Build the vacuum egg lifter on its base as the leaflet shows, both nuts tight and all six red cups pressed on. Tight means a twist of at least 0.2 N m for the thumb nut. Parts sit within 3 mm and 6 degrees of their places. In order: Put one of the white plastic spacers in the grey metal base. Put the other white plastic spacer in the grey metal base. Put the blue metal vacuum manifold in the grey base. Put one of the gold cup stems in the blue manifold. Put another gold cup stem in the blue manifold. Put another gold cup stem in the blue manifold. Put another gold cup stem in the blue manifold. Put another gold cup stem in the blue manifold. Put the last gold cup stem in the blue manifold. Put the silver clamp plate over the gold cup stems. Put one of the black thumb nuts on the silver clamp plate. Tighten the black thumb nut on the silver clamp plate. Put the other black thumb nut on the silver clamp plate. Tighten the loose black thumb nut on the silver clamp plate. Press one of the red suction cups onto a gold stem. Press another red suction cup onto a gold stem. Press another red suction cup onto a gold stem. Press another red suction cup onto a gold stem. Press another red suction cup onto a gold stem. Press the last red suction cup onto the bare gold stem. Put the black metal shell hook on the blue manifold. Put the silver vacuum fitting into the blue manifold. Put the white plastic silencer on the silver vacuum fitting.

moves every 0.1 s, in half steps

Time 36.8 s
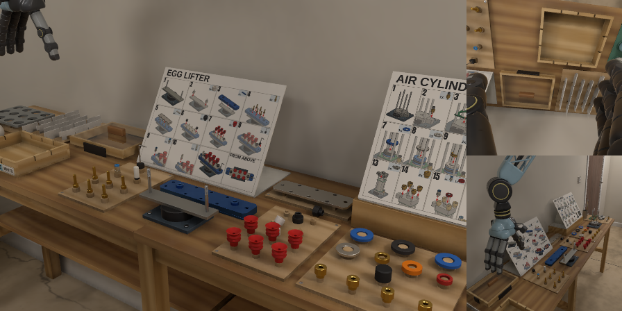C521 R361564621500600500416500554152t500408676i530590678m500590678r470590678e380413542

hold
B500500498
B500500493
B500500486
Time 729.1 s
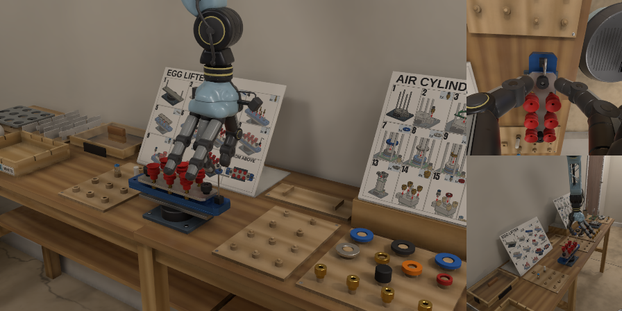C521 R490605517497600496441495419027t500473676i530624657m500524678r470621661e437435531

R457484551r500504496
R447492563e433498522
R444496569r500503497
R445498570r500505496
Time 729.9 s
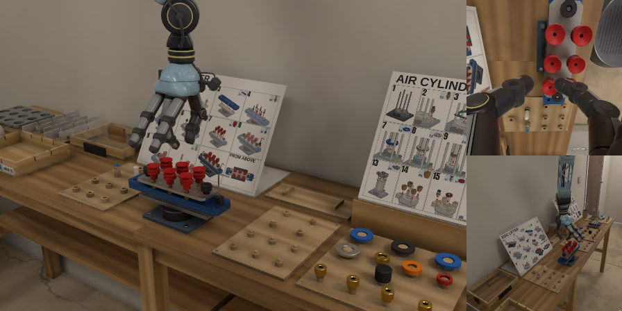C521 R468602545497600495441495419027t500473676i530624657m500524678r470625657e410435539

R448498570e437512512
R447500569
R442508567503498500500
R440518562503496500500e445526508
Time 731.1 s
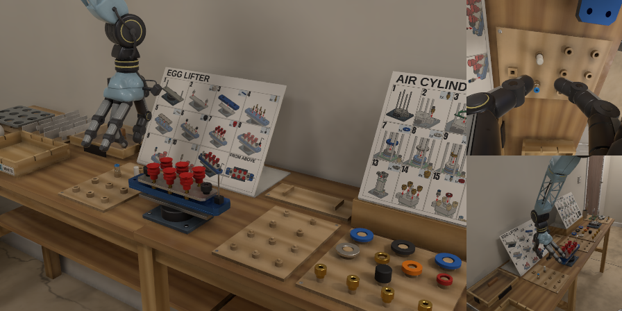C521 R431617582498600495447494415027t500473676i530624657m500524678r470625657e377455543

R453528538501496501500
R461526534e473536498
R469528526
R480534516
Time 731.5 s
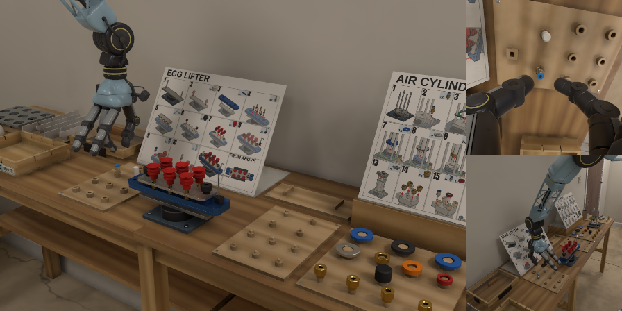C521 R422622590497600495449494414027t500473676i530624657m500524678r470625657e372463542

R487538509503498500500
R491534508
R493528504
R496522504
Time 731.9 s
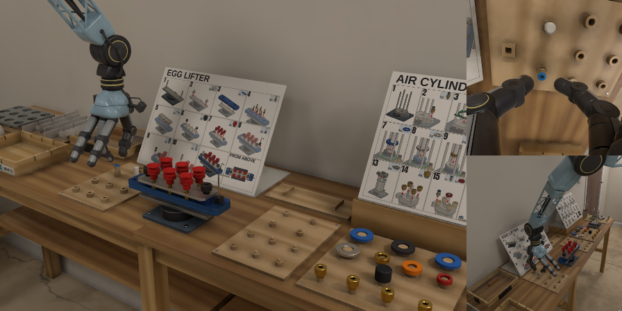C521 R420630591497600496450495414027t500473676i530624657m500524678r470625657e372470542

R499514501500500500500
R500508500
hold
R500500500
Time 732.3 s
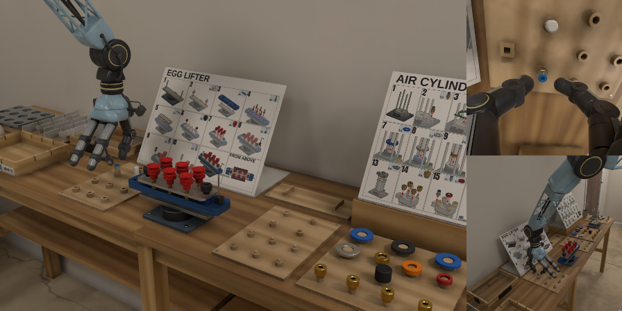C521 R419632592497600495450495414027t500473676i530624657m500524678r470625657e372472542

R500500500
hold
R500502500m500499500
R500506500t500503499i500498502m500495499r500498502
R500512500t500502500i500500499m500498500r500499500
R501518501i500499500m500497499r500499501
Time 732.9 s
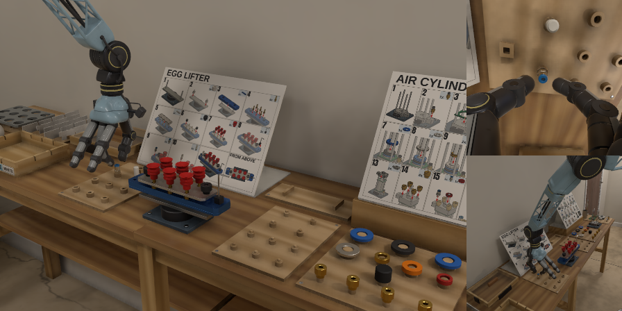C521 R419634592497600495450495414023t500475675i530623658m500521678r470623658e372474542

R503520500t500499500i500501499m500501500r500501499
R501518499t500501500m500500501
R501514499t500503499i500499502m500496499r500498502
R500510500t500506498i500493506m500491497r500493506
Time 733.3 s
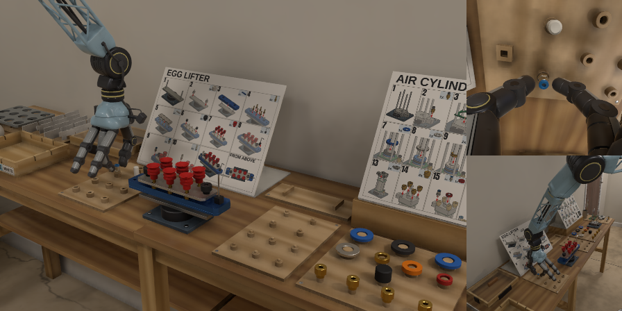C521 R419637592497600495450495414021t500476675i530624657m500521678r470624657e374477542

R500506500t500501500i500501500m500501500r500501499
Rt500499501
Rr500504496
hold
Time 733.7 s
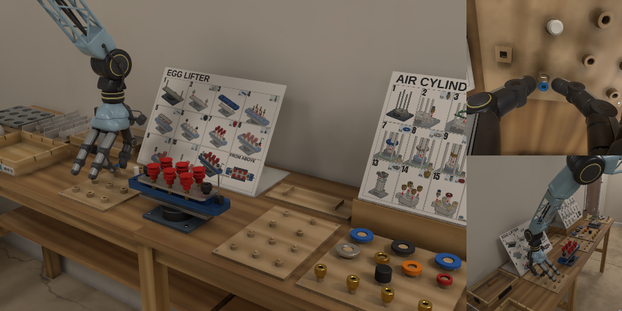C521 R419638592497600495450495414020t500477675i530624657m500521678r470624657e374478542

hold
Rt500502500m500499500
Rt500502499i500499501m500497499r500499501
R499500501t500500501i500500501m500501500r500501500
Rt500501500m500500501
Rt500503499i500498502m500496499r500498502
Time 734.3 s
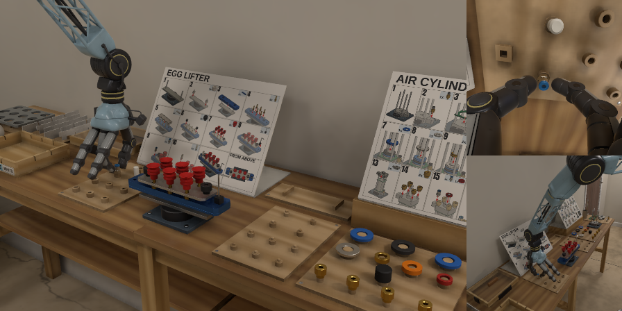C521 R419638592497600496450495414020t500478676i530625657m500521678r470625656e374478542

Rt500501500i500499501m500501500r500499501
Rt500503500i500501499m500498500
Rt500504501m500497501r500501499
hold
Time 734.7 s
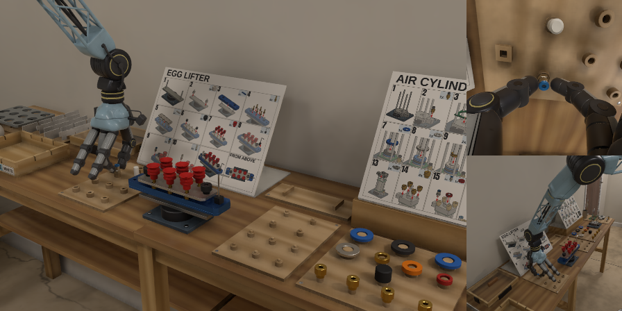C521 R419638592497600496450495414014t500481676i530623658m500518678r470624657e374478542

Rt500505500m500496500
Rt500501500m500499500
Rt500503498i500501499m500494498r500498502
Rt500506497i500497502m500490496r500493506
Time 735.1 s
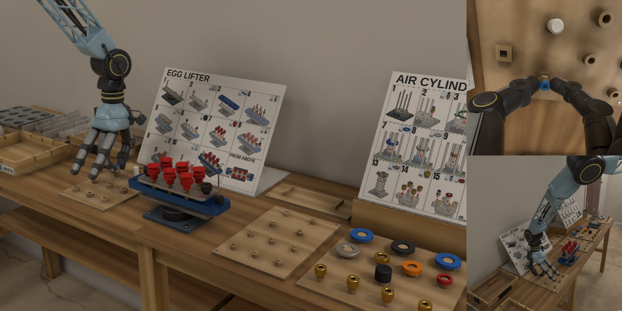C521 R419638592497600496450495414011t500482676i530623659m500517678r470625657e374478542

Rt500508497i500493506m500488495
Ri500491507r500492506
Ri500493505r500492506
Ri500495504r500492506
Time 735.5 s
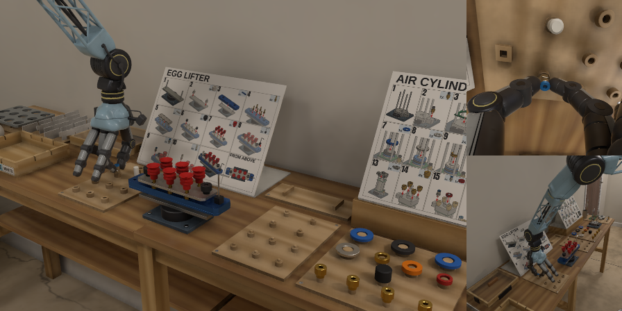C521 R419638592497600496450495414009t500483676i530612667m500515678r470615665e374478542

Ri500494504r500492505
Ri500495503r500492505
R501496499r500492505
R501492499i500497502r500492505
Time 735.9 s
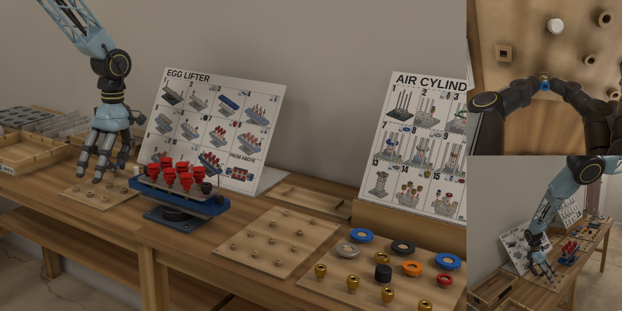C521 R419638592497600496450495414009t500484676i530606671m500515678r470605671e374478542

R500486500i500496502r500493504
R500480500
R500472500
R501466499i500497501
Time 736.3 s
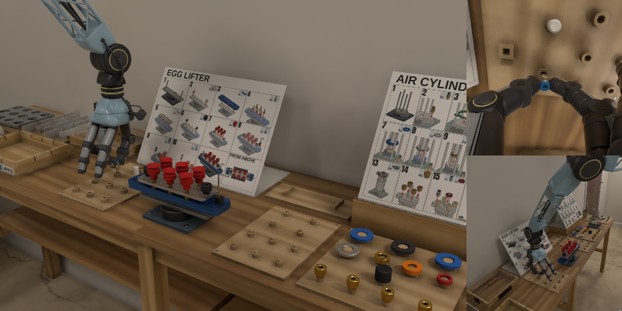C521 R419634592497600496450495414009t500484676i530602673m500515678r470599675e373474542

R500460497i500496502r500499500
R502454493
R502448487i500496502m500488496r500498500
R505444482i500497501r500497501
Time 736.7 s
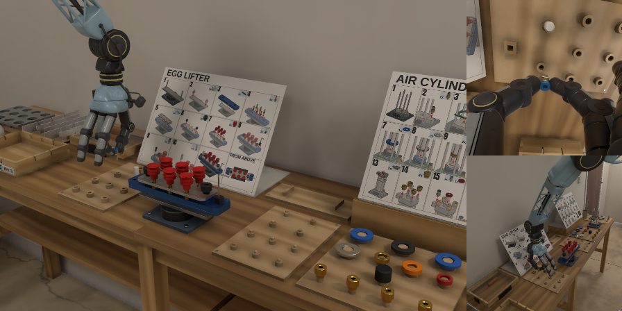C521 R420624591498600496450495414009t500484676i530598675m500515678r470597675e372464542

R508446471
R514452462e496446496
R522468450
R528484439
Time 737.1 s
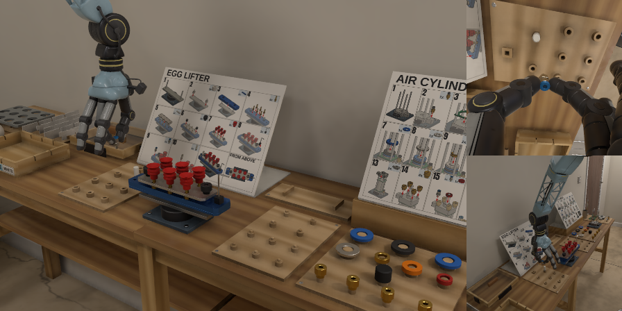C521 R423615583498600496450496414008t500483676i530595676m500515678r470595676e372452542

R534492430
R535494429
R534494428
R532494429e538472500
